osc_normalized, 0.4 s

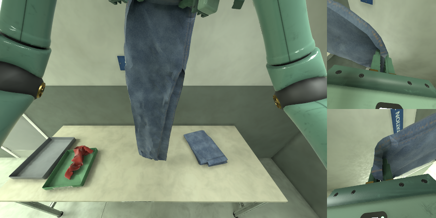R 571 -62 1880, 85 49 -18, -26 10 -96, 8. L 572 74 1896, 85 -45 -28, 26 -10 96, 8. Base. Head 0 37. Camera 98 0 1817, 80 0 -60, 0 -100 0

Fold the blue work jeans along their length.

[0.143, -0.009, -0.029, -0.066, -0.005, 0.004, 0.91, 0.138, -0.003, -0.062, -0.049, -0.005, 0.011, 0.88, 0.000, 0.000, 0.000, 0.000, 0.000]
